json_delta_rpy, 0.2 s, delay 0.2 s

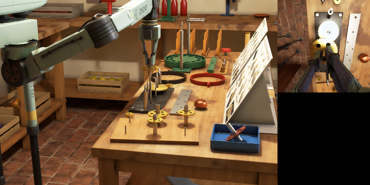R 512 441 166, 0 0 -100, 94 35 0, 12. Base. Camera 1512 -1152 603, -53 80 -29, 84 55 -1

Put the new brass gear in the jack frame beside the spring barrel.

{"arm": {"position": {"x": 1.5, "y": -0.2, "z": -9.1}, "grip": 0.00}}
